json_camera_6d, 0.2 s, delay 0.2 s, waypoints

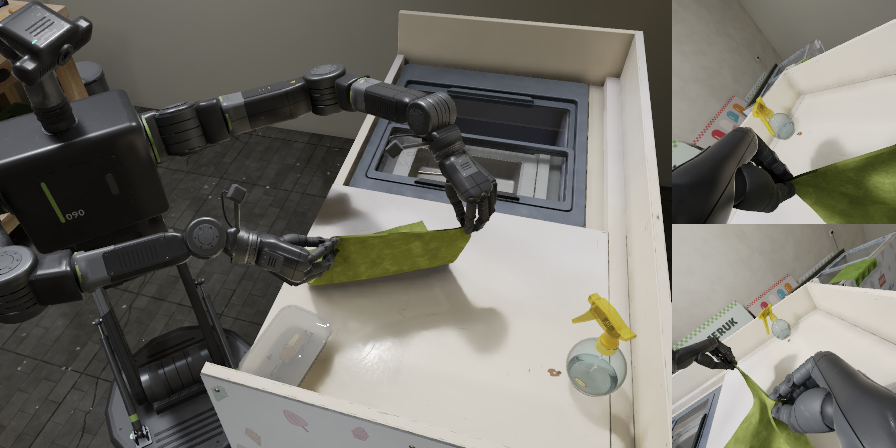R -12 39 1025, 71 -17 68, 63 57 -52, 0, tips 15 42 125, 27 50 126, 4 48 126, -13 47 122, -28 49 109. L 248 5 1061, 17 82 54, -49 -41 77, 0, tips 13 -39 125, 17 -51 126, 4 -49 125, -13 -47 122, -28 -49 109. Camera 919, -5 -71 -70
{"right": {"position": [-0.012, 0.039, 1.025], "rotation": [0.297, -0.802, -0.519, 0.634, 0.572, -0.520], "gripper": 0.000, "thumb": [0.015, 0.042, 0.125], "index": [0.027, 0.050, 0.126], "middle": [0.004, 0.048, 0.126], "ring": [-0.013, 0.047, 0.122], "little": [-0.028, 0.049, 0.109]}, "left": {"position": [0.248, 0.005, 1.061], "rotation": [-0.853, 0.400, -0.336, -0.493, -0.405, 0.770], "gripper": 0.000, "thumb": [0.013, -0.039, 0.125], "index": [0.017, -0.051, 0.126], "middle": [0.004, -0.049, 0.125], "ring": [-0.013, -0.047, 0.122], "little": [-0.028, -0.049, 0.109]}}

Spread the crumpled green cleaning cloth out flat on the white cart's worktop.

{"right": {"position": [0.011, 0.116, 1.017], "rotation": [0.345, -0.797, -0.496, 0.543, 0.600, -0.587], "gripper": 0.000, "thumb": [0.017, 0.065, 0.115], "index": [0.019, 0.035, 0.119], "middle": [0.005, 0.042, 0.122], "ring": [-0.013, 0.047, 0.122], "little": [-0.027, 0.049, 0.109]}, "left": {"position": [0.271, 0.089, 1.060], "rotation": [-0.773, 0.474, -0.421, -0.599, -0.327, 0.731], "gripper": 0.000, "thumb": [0.018, -0.064, 0.115], "index": [0.020, -0.035, 0.119], "middle": [0.005, -0.043, 0.122], "ring": [-0.013, -0.047, 0.122], "little": [-0.028, -0.049, 0.109]}}
